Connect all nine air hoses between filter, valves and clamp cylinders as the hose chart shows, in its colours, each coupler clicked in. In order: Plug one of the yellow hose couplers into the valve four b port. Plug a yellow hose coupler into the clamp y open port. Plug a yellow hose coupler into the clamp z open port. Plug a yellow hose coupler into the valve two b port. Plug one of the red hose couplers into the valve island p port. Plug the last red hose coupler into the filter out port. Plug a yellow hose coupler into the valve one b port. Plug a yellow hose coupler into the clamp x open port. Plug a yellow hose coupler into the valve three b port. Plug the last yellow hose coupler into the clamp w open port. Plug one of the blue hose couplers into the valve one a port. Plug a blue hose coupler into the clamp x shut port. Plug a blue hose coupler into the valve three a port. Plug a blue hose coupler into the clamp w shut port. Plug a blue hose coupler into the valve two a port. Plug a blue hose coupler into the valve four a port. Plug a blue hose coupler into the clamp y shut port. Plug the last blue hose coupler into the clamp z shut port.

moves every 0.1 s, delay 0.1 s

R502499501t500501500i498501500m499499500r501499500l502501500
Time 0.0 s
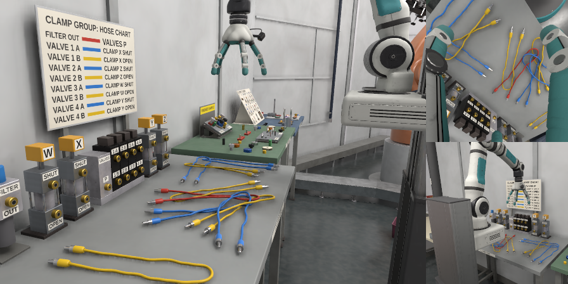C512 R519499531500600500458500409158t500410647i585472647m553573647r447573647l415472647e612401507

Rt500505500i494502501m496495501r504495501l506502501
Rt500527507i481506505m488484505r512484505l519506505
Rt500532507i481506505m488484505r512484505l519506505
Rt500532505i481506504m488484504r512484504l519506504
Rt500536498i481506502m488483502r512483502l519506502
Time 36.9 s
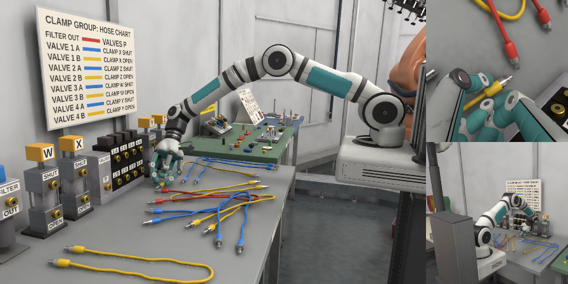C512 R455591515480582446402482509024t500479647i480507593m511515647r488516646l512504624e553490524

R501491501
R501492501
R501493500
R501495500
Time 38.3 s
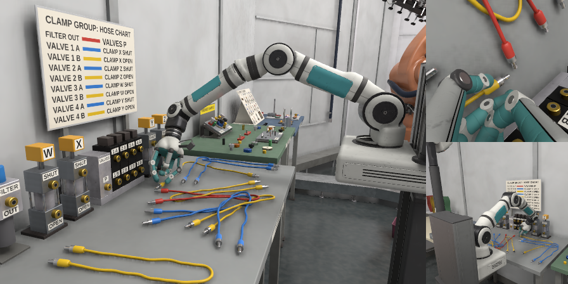C512 R455591515480582446402482509023t500479647i480507593m511515647r488516646l512504624e553490524

R501506500
R501504500
R501502500
Rt500500501
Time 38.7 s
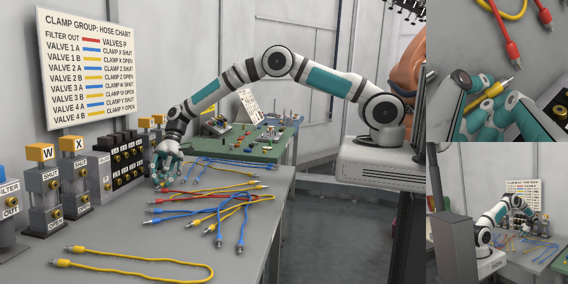C512 R455593515480582446402482509023t500480647i480507593m511515647r488516646l512504624e553491524

Rt500500501
hold
hold
Rt500505500m498498500r505493500
Rt500514498r505494500
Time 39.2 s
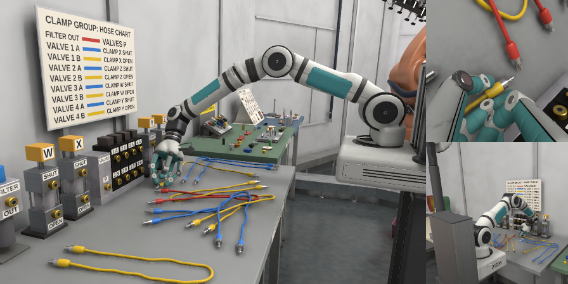C512 R455593515480582446402482509020t500482647i480507593m511514647r488515646l512504624e553491524

Rt500512499r505494500
Rt500514497
Rt500513494r504492498
Rt500511492m498498499r504489497
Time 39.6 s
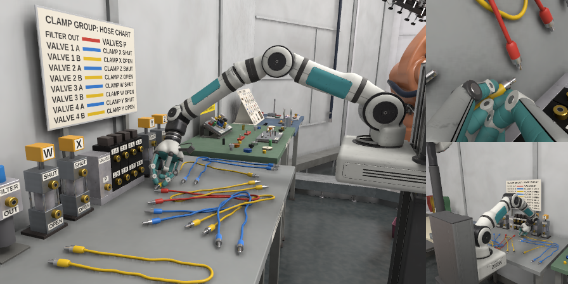C512 R455593515480582446402482509013t500491648i480507593m510514647r492516649l512504624e553491524

Rt500496499m498497498r503487496
Rt500485503m498497498r503485495
Rt500485503
Rt500485502m501501500r502489495
